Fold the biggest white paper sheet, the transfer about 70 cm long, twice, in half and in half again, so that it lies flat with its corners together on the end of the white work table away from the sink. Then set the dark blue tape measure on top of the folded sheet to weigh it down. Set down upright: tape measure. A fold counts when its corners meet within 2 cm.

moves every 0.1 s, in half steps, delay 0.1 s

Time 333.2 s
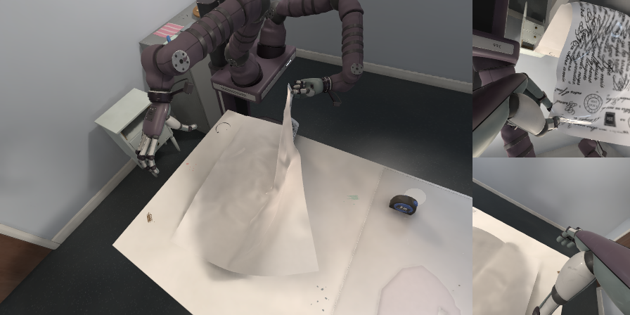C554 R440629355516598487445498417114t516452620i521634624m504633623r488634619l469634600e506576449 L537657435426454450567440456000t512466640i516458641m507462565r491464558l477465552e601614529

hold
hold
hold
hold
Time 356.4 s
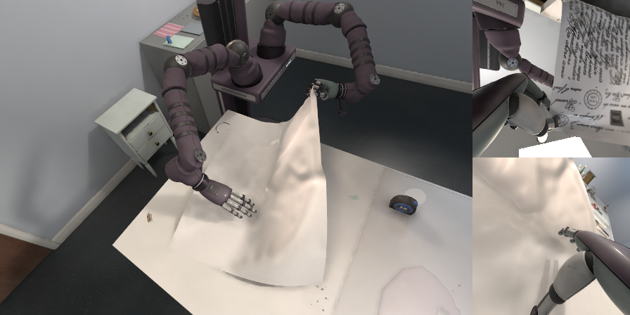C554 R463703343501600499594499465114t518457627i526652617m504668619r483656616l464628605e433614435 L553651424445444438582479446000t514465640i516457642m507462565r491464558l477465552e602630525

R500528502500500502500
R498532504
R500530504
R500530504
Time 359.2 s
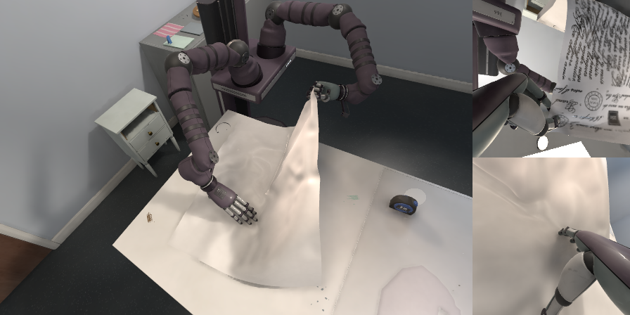C554 R466714345498600500585502447114t501458624i526652617m505669618r483656616l464628605e435611435 L553652422442445440580473447000t513466640i516457642m507462565r491464558l477465552e601631522

Rt505503503
hold
hold
hold
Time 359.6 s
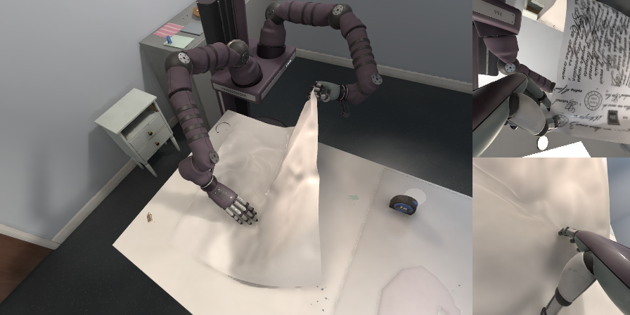C554 R466714345498600500584502446114t501458624i526652617m505669618r483656616l464628605e435611435 L553652422442445440580473447000t513466640i516457642m507462565r491464558l477465552e601631522

Rt505503503
hold
Re486514502
Rt505503503e471526508
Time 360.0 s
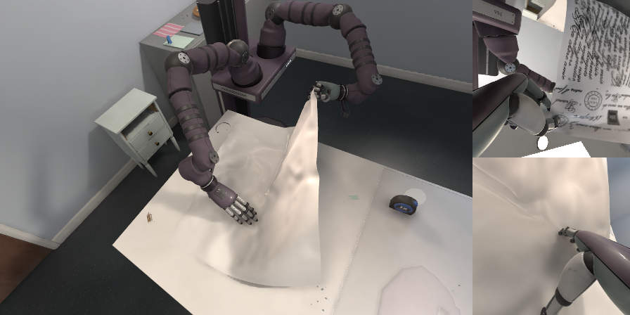C554 R466714345498600500584502446114t501458624i526652617m505669618r483656616l464628605e435611435 L553652422442445440580473447000t513466640i516457642m507462565r491464558l477465552e601631522

Re460536513
Rt507501503e456544517
R499506506e456548517
Rt508501503e455554519
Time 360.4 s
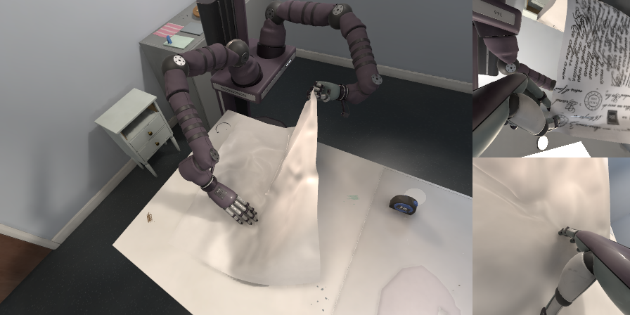C554 R466714345499600500584501446114t502457624i526652617m504669618r483656616l464628605e430615437 L553652422442445440580473447000t513466640i516457642m507462565r491464558l477465552e601631522

Rt505503503e455560519
Rt502504503e457566519
Rt502504503e459572519
Rt503503503e461578519
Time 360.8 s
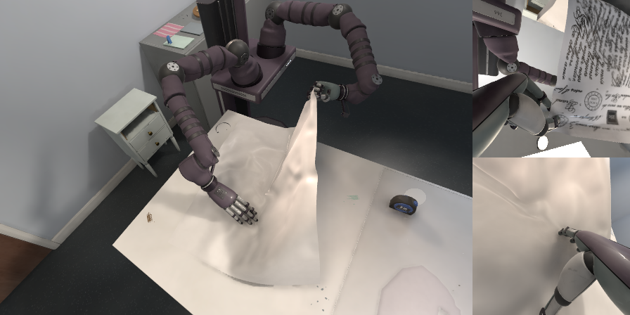C554 R466714345499600500584502446114t503457624i526652617m504668618r483656616l464628605e423624440 L553652422442445440580473447000t513466640i516457642m507462565r491464558l477465552e601631522

Rt504502503e466584518
Re472590515
R500504504e478590515
R498486504t503503503
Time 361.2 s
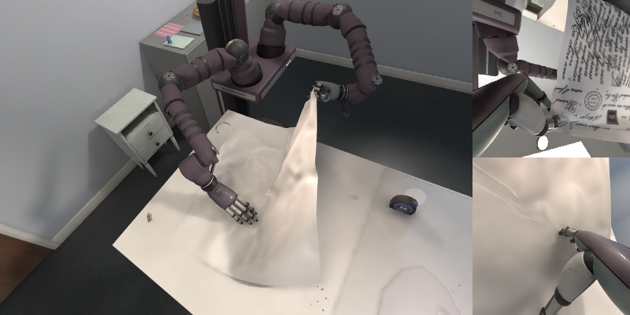C554 R466714345498600501584502446114t503457624i526652617m504669618r483656616l464628605e417640443 L553652422442445440580473447000t513466640i516457642m507462565r491464558l477465552e601631522

R497462506t503504503
R498442504498502498500t507502503
R498434504498504498500t510498501
R498444504499512496500t510497500
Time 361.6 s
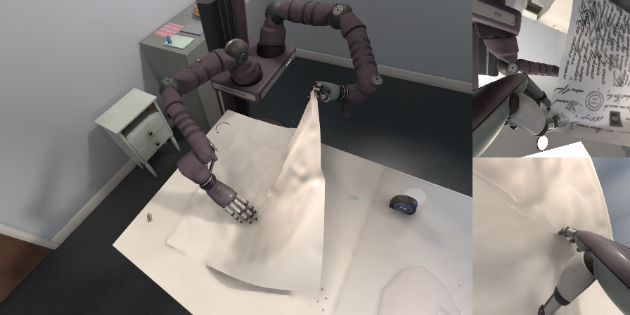C554 R466707345499600500584501446114t509460628i526652617m504668619r483656616l464628605e415639445 L553652422442445440580473447000t513466640i516457642m507462565r491464558l477465552e601631522

R499456506501522494500t507497499
R503464510501532492500
R508466513501536490500
R512470520499538490500
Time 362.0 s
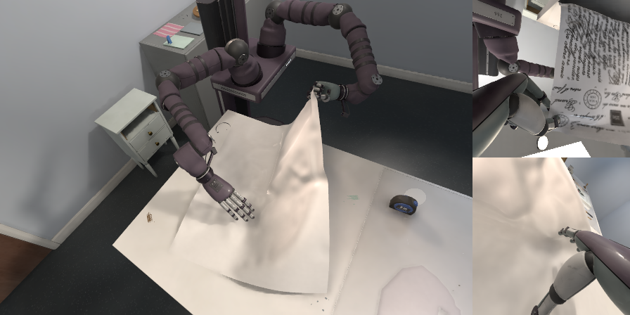C554 R466700346503600500575498434114t518459628i526652617m504668619r483656616l464628605e413632449 L553652422442445440580473447000t513466640i516457642m507462565r491464558l477465552e601631522

R513472524499540490500
R517476526499542490500
R519480528499542488500
R522484531499542488500
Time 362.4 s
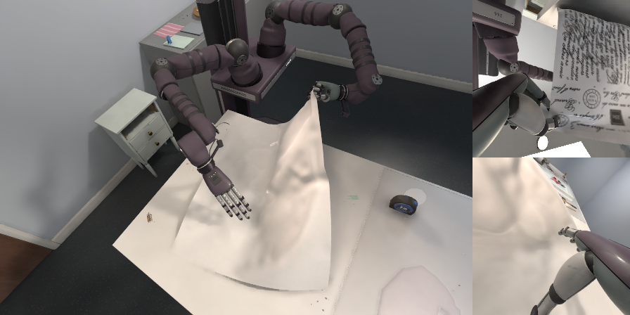C554 R469696349508600499559494420114t518459628i526652617m504668619r483656616l464628605e412624453 L553652422442445440580473447000t513466640i516457642m507462565r491464558l477465552e601631522

R522488531499544488500
R524492531501544488500e513446522
R525496529501544488500
R525500525501544488500
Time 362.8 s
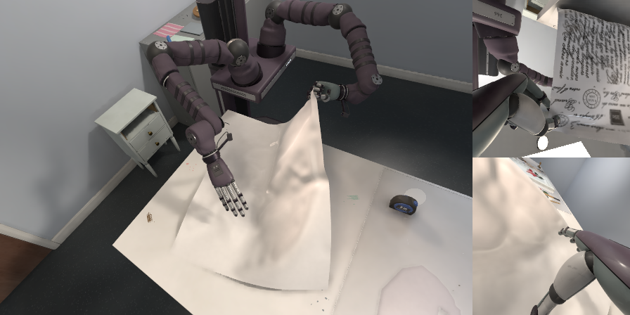C554 R473693353514599496535491407114t518459628i526652617m504668619r483656616l464628605e414610458 L554652422442445440580473447000t513466640i516457642m507462565r491464558l477465552e601631522

R528498520499544488500
R530498516499544488500
R533498512499542488500
R535498508499540488500
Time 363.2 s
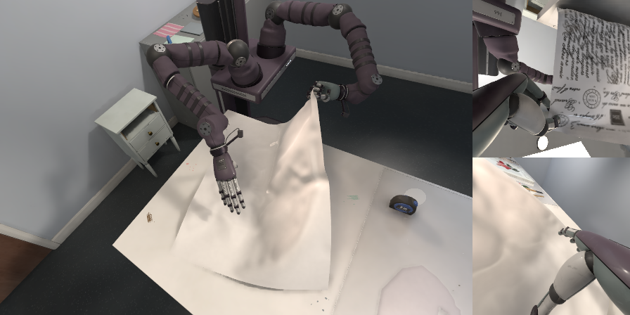C554 R478694357520598492508490401114t518459628i526652617m504668619r483656616l464628605e410616460 L553652422442445440580473447000t513466640i516457642m507462565r491464558l477465552e601631522

R535502506499538490500e505528474
R537502507499536490500
R537502507501534492500
R535502506501532492500
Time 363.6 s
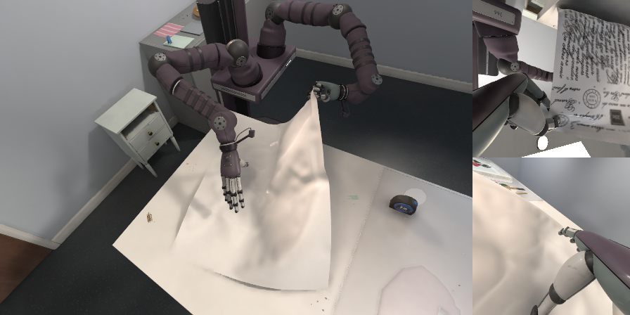C554 R486694357524596486481490402114t518459628i526652617m504668619r483656616l464628605e411623455 L553652422442445440580473447000t513465640i516457642m507462565r491464558l477465552e601631522

R534502504501530492500
R530502504499526494500
R526502503499522494500
R516500504500514496500
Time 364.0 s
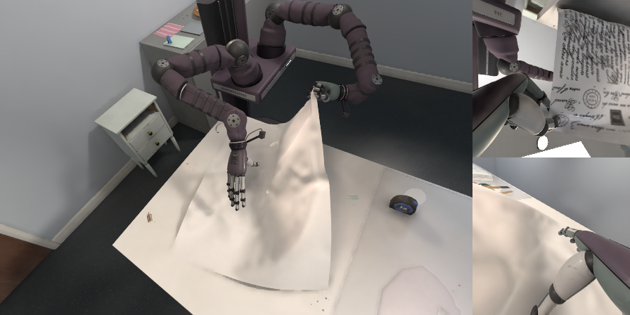C554 R491695358525595482465492407114t518459628i526652617m504668619r483656616l464628605e413626451 L553652422442445440580473447000t513466640i516457642m507462565r491464558l477465552e601631522

R508500503500508498500
hold
hold
hold
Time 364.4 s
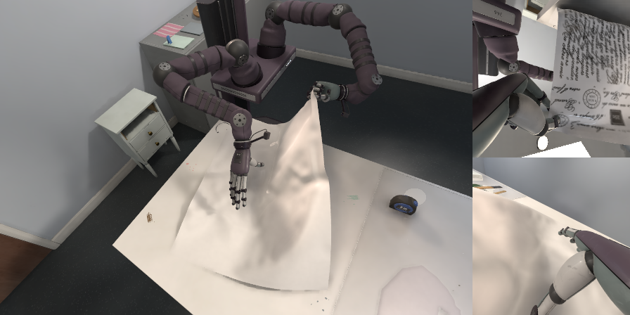C554 R493695358526595480458492409114t518459628i526652617m504668619r483656616l464628605e414627448 L553652422442445440580473447000t513466640i516457642m507462565r491464558l477465552e601631522

hold
hold
hold
R498498504
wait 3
Ri499494505m500503497r499505495l497504496
Ri497484512l495505494
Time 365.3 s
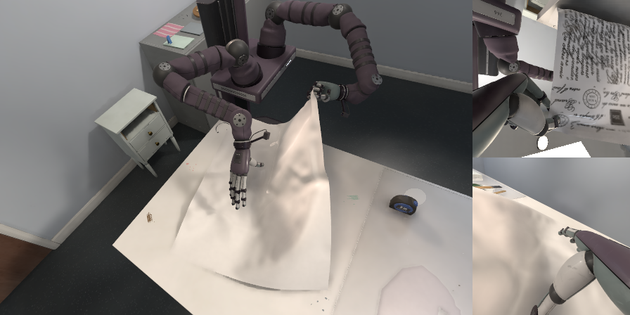C554 R493695358526595480458492409114t518459628i526652617m504668619r483656616l464628605e414627448 L553652422442445440580473447000t513466640i516457642m507462565r491464558l477465552e601631522

Ri497484512
Ri498483511l497504495
Ri498482509
Ri499482508
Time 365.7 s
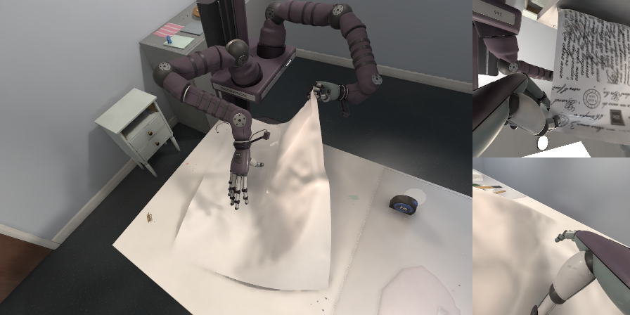C554 R493695358526595480458492409114t518459628i523632632m504671616r482661611l459632601e414627448 L553652422442445440580473447000t513466640i516457642m507462565r491464558l477465552e601631522

Ri499487505l499504495
Rl499504495
Rl499504494
hold
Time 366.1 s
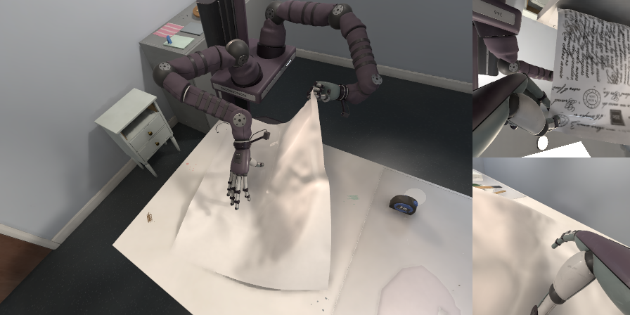C554 R493695358526595480458492409114t518459628i522616639m504671616r482661611l458636597e414627448 L553652422442445440580473447000t513466640i516457642m507462565r491464558l477465552e601631522

hold
R507500493500498500500l500503495
R514502484500496500500
R521506474502494500500
R524510473502494500500
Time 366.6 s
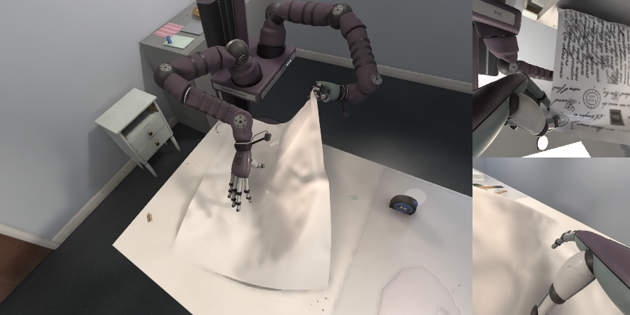C554 R494696356526595481460492409114t518459628i521615639m504671616r482661611l459636596e415628447 L553652422442445440580473447000t513466640i516457642m507462565r491464558l477465552e601631522

R523514475500494500500
R519520480500494500500
R514522488500494498500
R507526495
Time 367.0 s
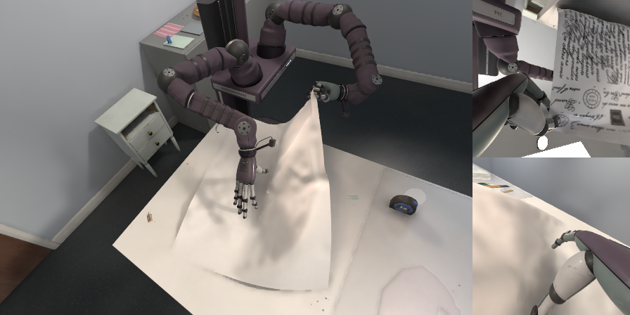C554 R498699351526595483463493407114t518459628i521615639m504671616r482661611l459637596e418630442 L553652422442445440580473447000t513466640i516457642m507462565r491464558l477465552e601631522

R504530499
R502532500500498500500
R500534502
R500534504
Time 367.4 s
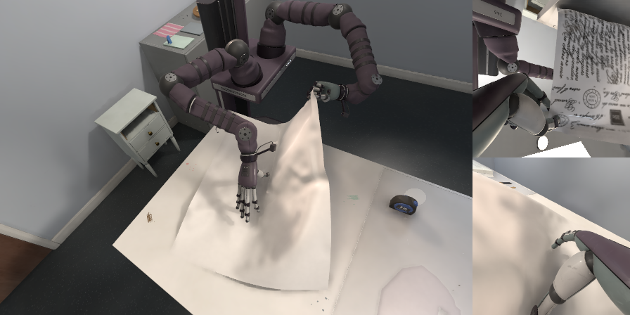C554 R499706350527595484465494406114t518459628i521615639m504671616r482661611l459637596e419635441 L553652422442445440580473447000t513466640i516457642m507462565r491464558l477465552e601631522

R500534504
R500530504
R500518502
hold
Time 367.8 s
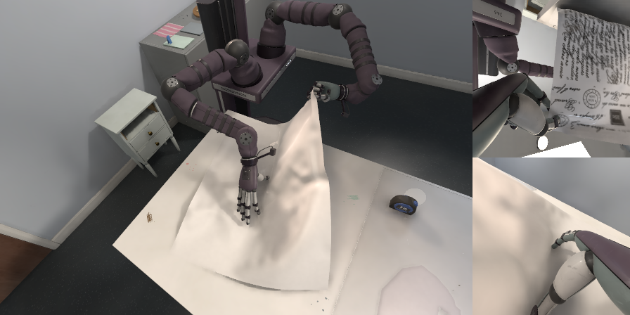C554 R499711350527595484465494406114t518459628i521615639m504671616r482661611l459637596e419639440 L553652422442445440580473447000t513465640i516457642m507462565r491464558l477465552e601631522

R502502502498502500500
R504502500498504498500 L500500502
R504502500498506498500
R506502501498508498500
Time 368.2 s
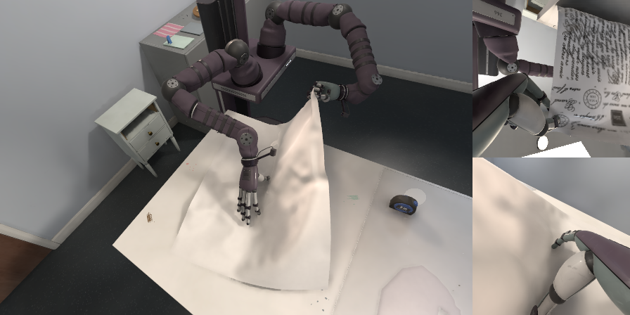C554 R500711350528594483464494407114t518458628i521615639m504671616r482661611l459637596e419640440 L553652422442445440580473447000t513465640i516457642m507462565r491464558l477465552e601631522

R506502501499508496500 L502500502498500498500
R508502501499508496500
R508502499497508496500t500498499 L502500502
R510502499497510496500i500500501e507510491 L502500502
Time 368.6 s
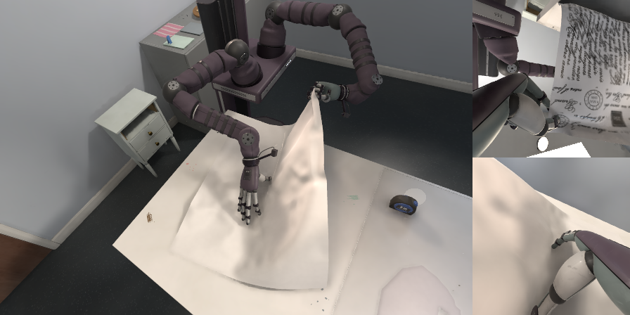C554 R501711349530594481459494409114t517458628i522615639m504671616r482661611l459637596e420642439 L554652422441445441580472447000t513466640i516457642m507462565r491464558l477465552e600631522

R510504499497510496500
R510504501497512496500e512496487 L502500502
R510504501497512496500e514492488 L502500500498500498500
R510504499497512496500t501498498e512488487 L504498500
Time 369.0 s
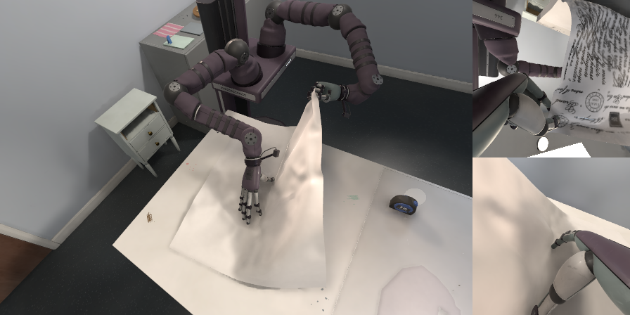C554 R503711349531592478454494411114t517459628i522616639m504671616r482661611l459637596e421643438 L554653422441445441580472447000t513466640i516457642m507462565r491464558l477465552e600631522

R510504499497512496500
R510504499497510496500t501498498 L502496502
R508502499499510496500i499499499 L502500502
R508502499499510496500t501500501i498498499 L502500502500500498500
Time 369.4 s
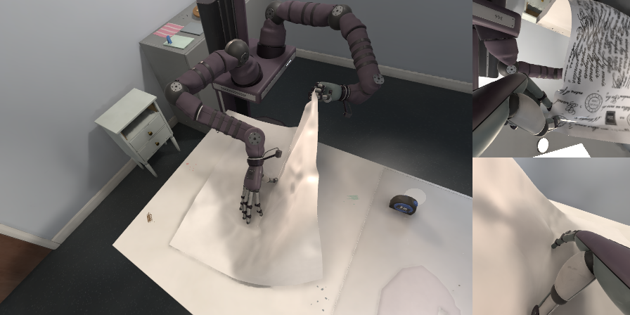C554 R504711348532591474449494414114t517456626i522616639m504671616r482661611l459637596e423641437 L555653421441445441580471447000t513466640i516457642m507462565r491464558l477465552e600631522

R508502499499510496500i498498499e511502489 L502500502
R508502501499508496500 L501500504
R506502499498508498500i500499501e514486488 L501500504498500500500
R506502501498506498500e513484490 L502500502
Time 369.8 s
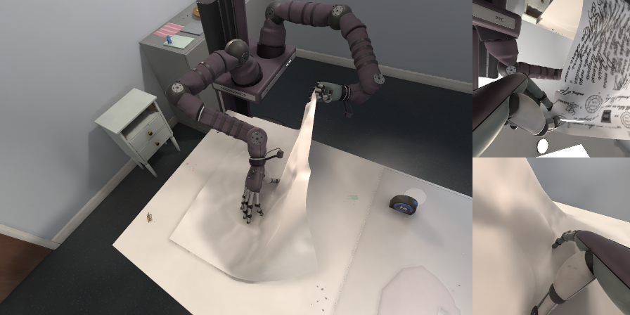C554 R506711348534590472445495417114t518458628i521616638m504671616r482661611l459637596e424642435 L555653421440446441580470447000t513466640i516457641m507462565r491464558l477465552e600631522

R504502500t500499499
R500502502500504500500
R500502502
R500502502500502500500
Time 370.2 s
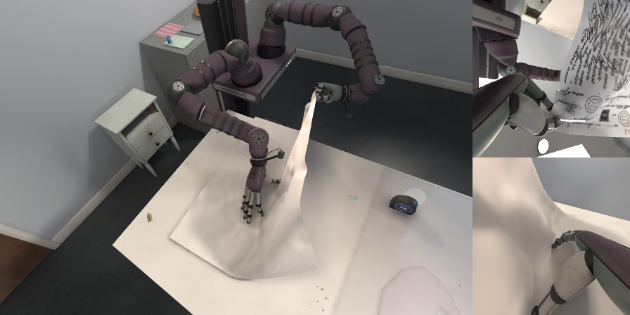C554 R507711347534590471443494418114t518457627i522616638m504671616r482661611l459637596e425640434 L555653421441445441580470448000t513466640i516457641m507462565r491464558l477465552e600632521

hold
L500498504
hold
hold
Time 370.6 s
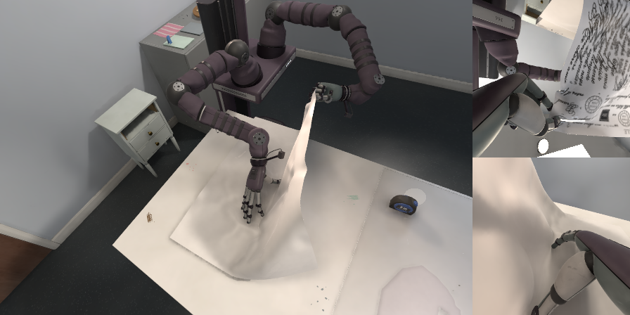C554 R507711347534589470443494418114t518457626i522616638m504671616r482661611l459637596e425640434 L555653421441445441580470448000t513466640i516457641m507462565r491464558l477465552e600632521

hold
hold
hold
hold
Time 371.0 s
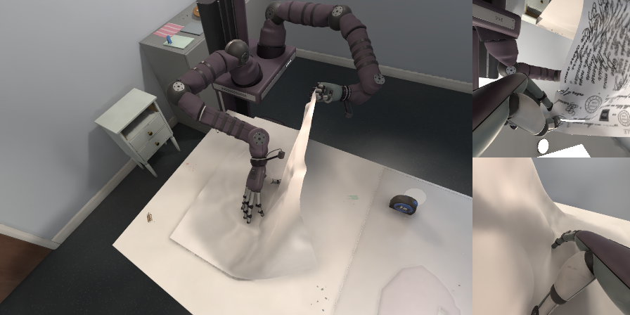C554 R507711347534589470443494418114t518456626i522616638m504671616r482661611l459637596e425640434 L555653421441445441580470448000t513466640i516457641m507462565r491464558l477465552e600632521

hold
hold
hold
hold
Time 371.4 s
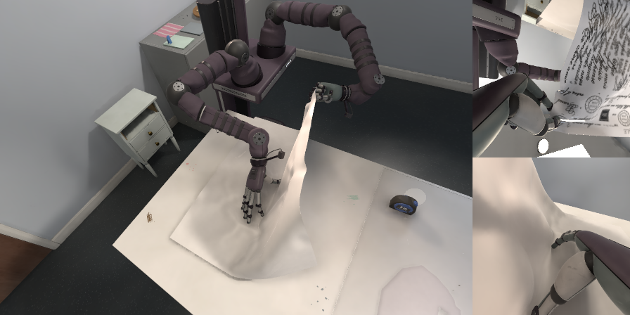C554 R507711347534589470443494418114t518456626i522616638m504671616r482661611l459637596e425640434 L555653421441445441580470448000t513466640i516457641m507462565r491464558l477465552e600632521

L491500511499500496500
R500502504498502498500 L483500520495500493500
R498502504499502496500 L476500529493500489500
R498502504497502494500 L472502533491500489500
R498502504497502494500 L468500534492500487500
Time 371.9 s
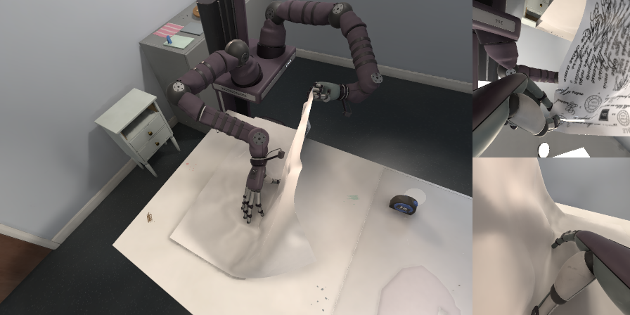C554 R507711347534589469442494418114t518456626i522616638m504671616r482661611l459637596e425640434 L553653423439446442579466449000t513466640i516457641m507462565r491464558l477465552e601629523

R496502503497502494500i499498501 L464502534490500485500
R498502504497502494500i499499501 L462502532490500483500
R498502504497502492500 L462502530488502482500
R498504504497500492500 L462504530488502482500
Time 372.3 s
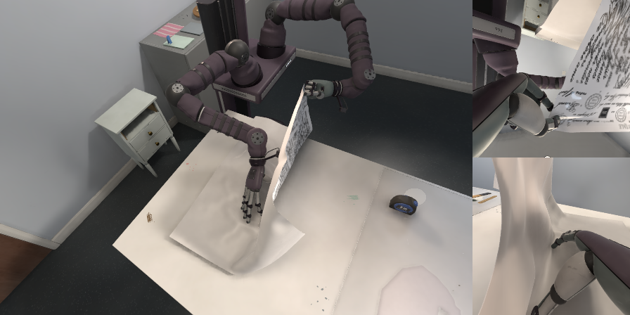C554 R507711347537587467442494419114t518456626i522615639m504671616r482661611l459637596e423642436 L547654429435448445576456451000t513466640i516458641m507462565r491464558l477465552e602623526

R498504502497500494500 L462508528488502480500
R498504502499502494500 L465510526486500480500
R498504502499502494500 L465512524486500480500
L467514522486500480500
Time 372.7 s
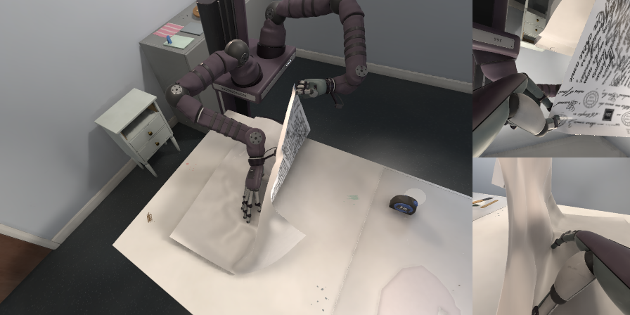C554 R507711347541584464442494419114t518456626i522615639m504671616r482661611l459637596e422645437 L540656433429452449570445454000t513466640i516458641m507462565r491464558l477465552e601617528

L467516522488500480500
R498502502 L467516522488500482500
L469516522488500482500
L473516523490502485500
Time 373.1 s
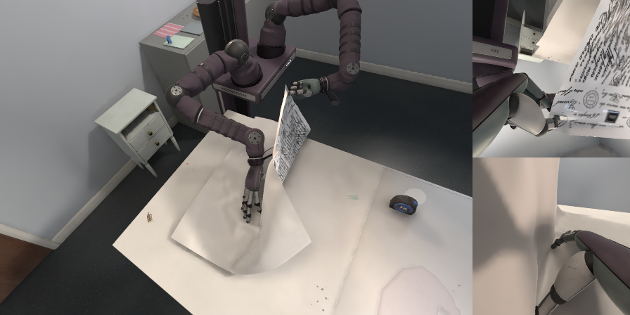C554 R507711347542583464441494419114t518456626i522615639m504671616r482661611l459637596e421646438 L534659437424456452563434459000t513466640i516458641m507462565r491464558l477465552e599612529

L477514521490502485500
L479514520492502487500
L482512518493500489500
hold
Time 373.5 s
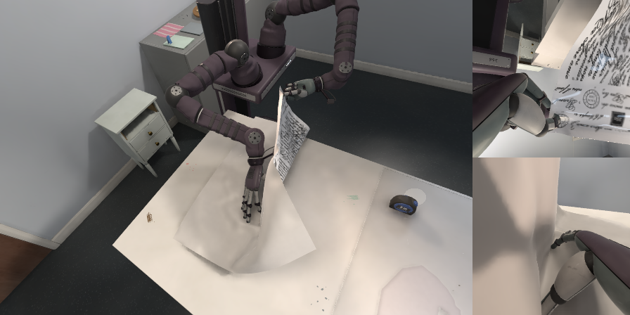C554 R507711347542583463441494419114t518456626i523614640m504671617r482661611l459637596e421647438 L529663440419461455556425464000t514467640i516458641m507462565r491464558l477465552e598608529

L495502509499500496500
hold
hold
hold
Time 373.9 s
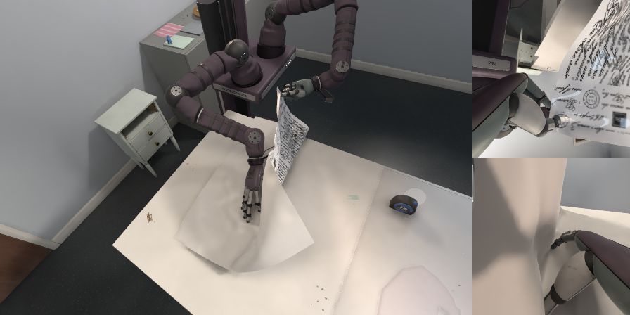C554 R507711347542583463441494419114t518457626i523614640m504670617r482661611l459637596e421647438 L528664441419463455554424465000t514467640i516458641m507462565r491464558l477465552e598607530

hold
hold
hold
hold
